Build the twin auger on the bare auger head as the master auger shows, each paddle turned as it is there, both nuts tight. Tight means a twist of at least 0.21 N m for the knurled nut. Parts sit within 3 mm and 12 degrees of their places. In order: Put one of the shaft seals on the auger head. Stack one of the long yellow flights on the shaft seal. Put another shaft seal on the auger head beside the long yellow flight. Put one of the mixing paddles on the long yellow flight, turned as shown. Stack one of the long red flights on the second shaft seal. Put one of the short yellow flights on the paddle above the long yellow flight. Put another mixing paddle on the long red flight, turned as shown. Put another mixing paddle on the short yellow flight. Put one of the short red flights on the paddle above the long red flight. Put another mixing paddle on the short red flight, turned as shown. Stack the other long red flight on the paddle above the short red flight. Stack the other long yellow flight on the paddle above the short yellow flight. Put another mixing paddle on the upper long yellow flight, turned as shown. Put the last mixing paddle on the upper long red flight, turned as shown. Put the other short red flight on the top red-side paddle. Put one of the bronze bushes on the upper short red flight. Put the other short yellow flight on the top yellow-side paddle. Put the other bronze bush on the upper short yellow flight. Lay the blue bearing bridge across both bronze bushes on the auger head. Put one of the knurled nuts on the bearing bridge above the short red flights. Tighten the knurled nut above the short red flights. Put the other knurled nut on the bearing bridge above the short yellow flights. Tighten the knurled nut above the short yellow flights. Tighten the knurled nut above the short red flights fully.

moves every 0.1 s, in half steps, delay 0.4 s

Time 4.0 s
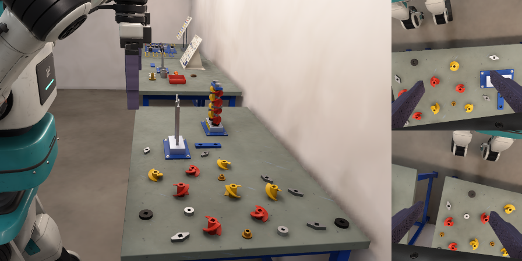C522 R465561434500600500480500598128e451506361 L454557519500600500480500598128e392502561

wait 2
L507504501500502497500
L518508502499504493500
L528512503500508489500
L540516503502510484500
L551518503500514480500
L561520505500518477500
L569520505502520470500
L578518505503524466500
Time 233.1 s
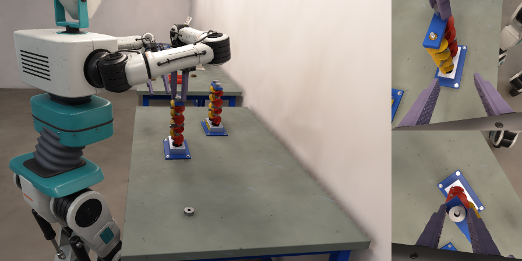C522 R488600573500600501414500550040e518538504 L465605610525581447410500457067e375558629

R500500500500480500500
hold
R500500500500500500477
hold
hold
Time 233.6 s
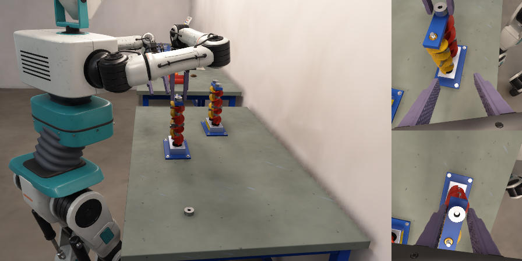C522 R488600573500600500402500478040e518540505 L465605610525581447410500457067e375558629

hold
hold
hold
R500500500500544500500e499490499
R500500500500588500500
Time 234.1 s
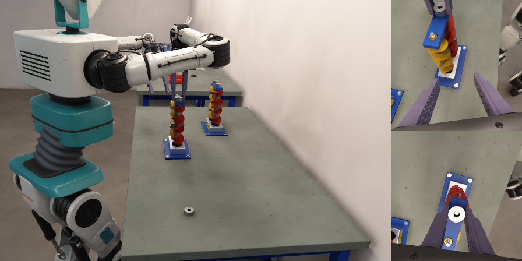C522 R488600573500600500403500477030e518540505 L465605610525581447410500457067e375558629

R500500500500602500500
R500500500500602500500
R500500500500602500500e497484497
R500500500500604500500
R500500500500604500500
R500500500500602500500
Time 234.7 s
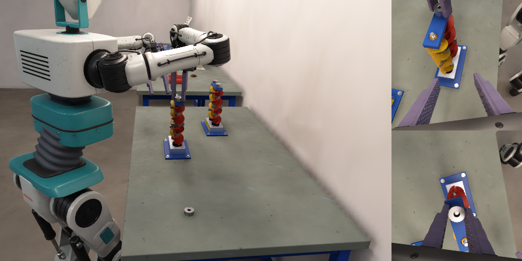C522 R488600573500600500408500538030e518539504 L465605610525581447410500457067e375558629

R500500500500602500500e494484503
R500500500499604501500
R500500500499604501500
R500500500500602500500
R500500500499602499500e494482500
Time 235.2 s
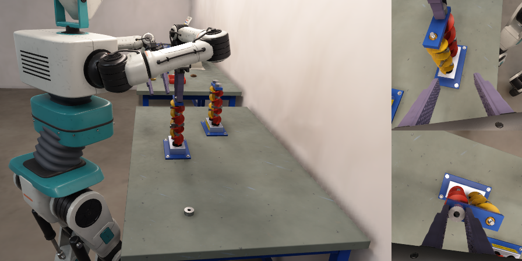C522 R488600573500600501472499596030e517535504 L465605610525581447410500457067e375558629

R500500500499602499500
R500500500500602500500
R500500500500604500500
R500500500500604500500e494482497
R500500500500602500500
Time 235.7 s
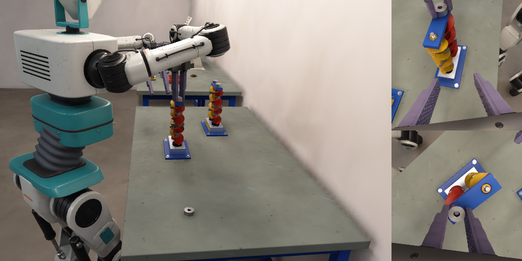C522 R488600573500600500572500569030e516531504 L465605610525581447410500457067e375558629

R500500500500602500500
R500500500500602500500
R500500500500602500500e492480500
R500500500500604500500
R500500500500604500500
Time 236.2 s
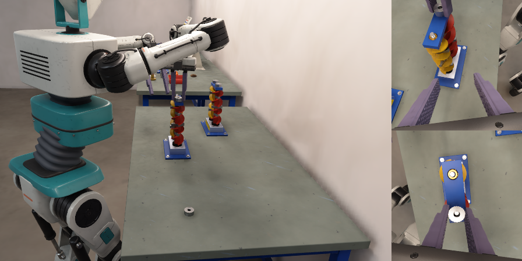C522 R488601573500600500597500478030e515527503 L465605610525581447410500457067e375558629

R500500500500602500500
R500500500500602500500e489478500
R500500500500602500500
R500500500500602500500
R500500500500604500500
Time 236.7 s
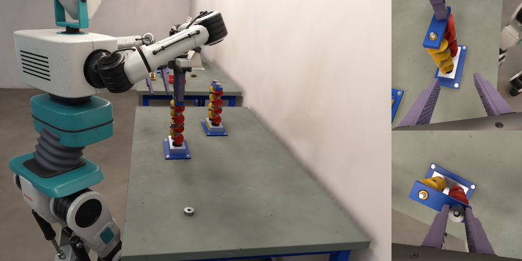C522 R488601573500600500534500406030e513523503 L465605610525581447410500457067e375558629

R500500500500604500500e484474501
R500500500500596500510
R500500500500558500500
hold
R500500500500502500500
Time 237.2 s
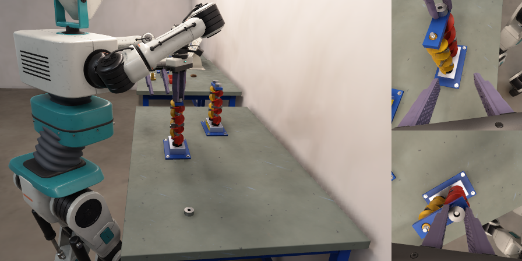C522 R488601573500600500440500420030e510517503 L465605610525581447410500457067e375558629

hold
hold
R500500500500458500500
R500500500500414500500
R501500499500402500500
R501500501500402500500
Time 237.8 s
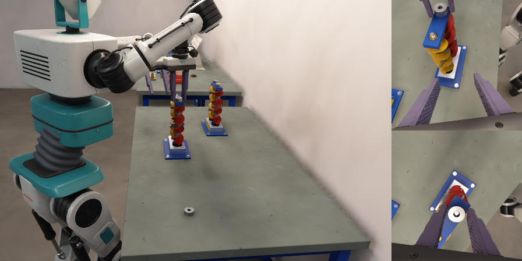C522 R488601573500600500416500446040e508514503 L465605610525581447410500457067e375558629

R500502500500402500500e510518501
R500500500500402500500
R500500500500400500500
R500500500500400500500
R500500500500402500500
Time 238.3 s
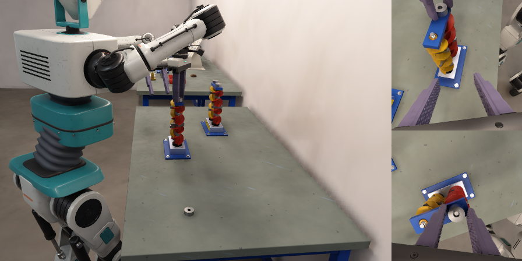C522 R488601573500600500471500404040e511519503 L465605610525581447410500457067e375558629

R500500500500402500500e506514500
R500500500501402501500
R500500500500402500500
R501502499500400500500
R500502500500400500500e506512500
